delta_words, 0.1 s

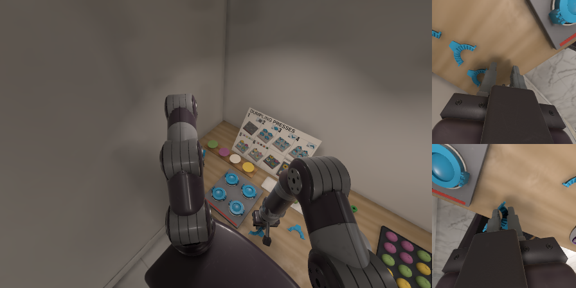R 195 793 211, 0 100 0, 100 0 -4, 17. L -111 793 488, 1 100 -1, -5 -1 -100, 30. Base. Camera 880, 0 76 65, 100 0 0

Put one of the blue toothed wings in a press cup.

R left 21 away 29 cw 24 close 9 L left 33 away 28 ccw 10 tipleft 1
